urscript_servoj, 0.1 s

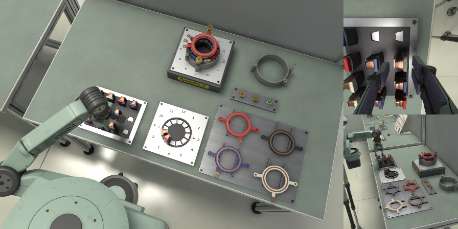R joints -104 105 62 134 59 99 54, 475 158 89, 0 0 -100, -100 0 0, 42. Torso joints 587. Base. Camera 243 -183 1193, 30 10 -95, 32 -95 0
servoj([-1.8210, 1.8297, 1.0792, 2.3427, 1.0385, 1.7197, 0.9471])
rq_move(165)
set_torso([0.587])
set_base([0.000, 0.000, 0.0000])

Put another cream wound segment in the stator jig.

servoj([-1.8219, 1.7989, 1.1342, 2.3798, 1.0955, 1.6917, 0.9455])
